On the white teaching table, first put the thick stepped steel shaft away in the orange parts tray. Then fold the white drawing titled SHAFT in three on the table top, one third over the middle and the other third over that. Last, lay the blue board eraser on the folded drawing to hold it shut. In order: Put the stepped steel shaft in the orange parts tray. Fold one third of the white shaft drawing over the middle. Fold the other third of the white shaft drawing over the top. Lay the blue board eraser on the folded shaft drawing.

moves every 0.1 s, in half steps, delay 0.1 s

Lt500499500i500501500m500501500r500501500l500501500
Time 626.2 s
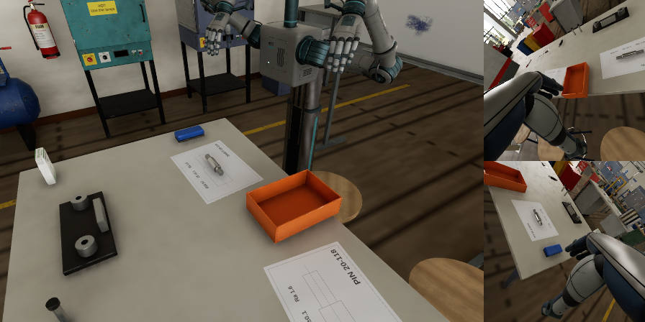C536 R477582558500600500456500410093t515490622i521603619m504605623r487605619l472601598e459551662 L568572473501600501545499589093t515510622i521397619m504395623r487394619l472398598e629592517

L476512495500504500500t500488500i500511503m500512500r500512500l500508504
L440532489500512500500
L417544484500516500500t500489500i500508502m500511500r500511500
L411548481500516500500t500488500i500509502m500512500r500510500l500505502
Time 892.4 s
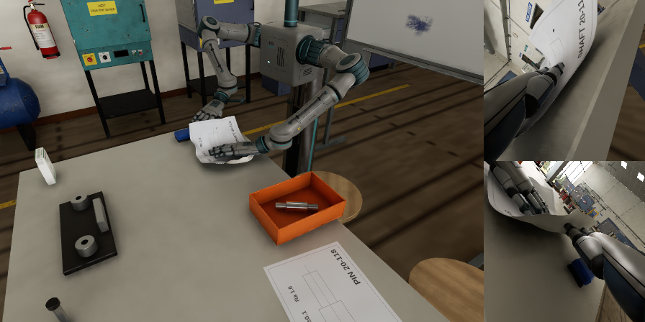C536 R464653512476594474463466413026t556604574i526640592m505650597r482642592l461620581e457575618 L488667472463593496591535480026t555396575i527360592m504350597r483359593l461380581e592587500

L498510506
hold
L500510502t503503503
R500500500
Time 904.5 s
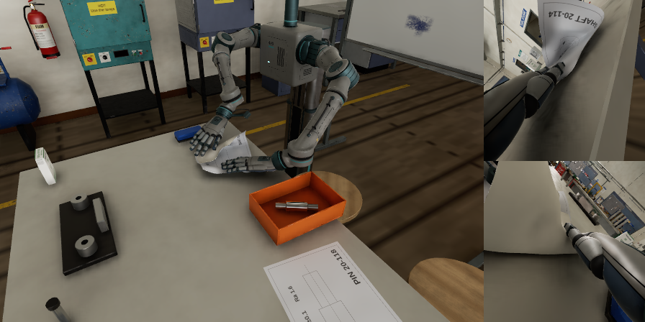C536 R469659487486598486445480419015t556604574i524629604m505639607r482642592l461620581e475588596 L501665447464593499590534471026t556396574i527360592m504350596r482358592l461380581e584591499

L500502500
hold
Lt499500500
L498506498
L498508498
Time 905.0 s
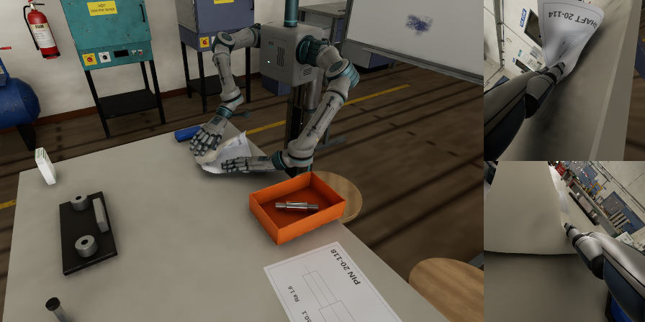C536 R469659487486598486445480419015t556604574i524629604m505639607r482642592l461620581e475588596 L501665447465593499590534471026t556396575i527360592m504350596r482358592l461380581e584591499

L500510500
L500512500t501500500
L498512498m500500501
R498502498500500500500 L498502498500500500500t502501501
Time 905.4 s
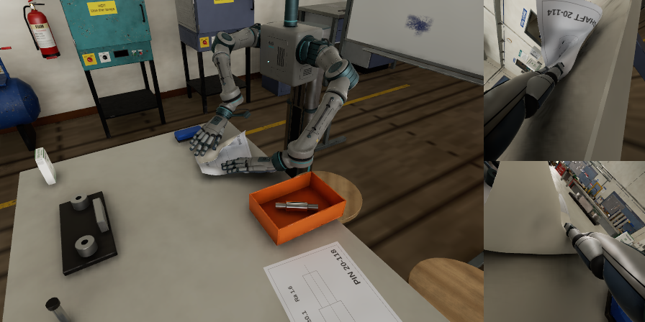C536 R469659487486598486445480419015t556604574i524629604m505639607r482642592l461620581e475588596 L501666447464593499590534472026t554396574i527360592m504350596r482358592l461380581e583592499

hold
hold
R500502500
hold
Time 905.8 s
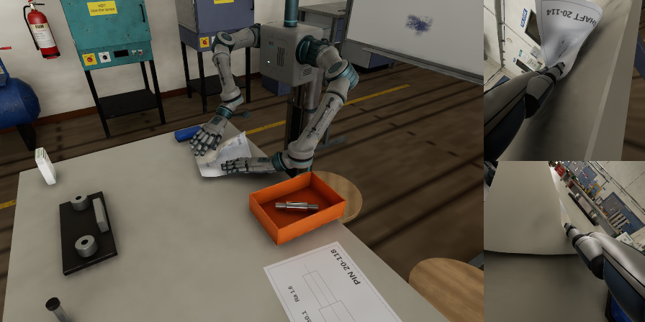C536 R469659487486598485445480419015t556604574i524629604m504638608r482642592l461620581e475588596 L501666447464593499590534472026t556396574i527360592m504350597r482358592l461380581e583592499

hold
L500504500
L500506500
L500508500
L500508500
Lm501501500
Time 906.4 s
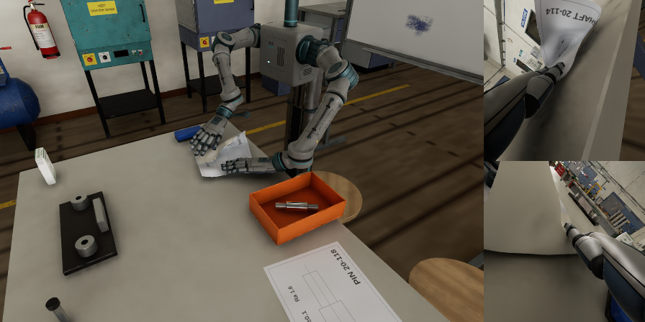C536 R469659487486598485445480419015t556604574i524629604m504638608r482642592l461620581e475588596 L501667447464593499590534472026t555396574i527359591m504350597r482358592l461380581e583592499

hold
hold
R500506500 L500508498i500501502
R500508500 L500510498m500501501
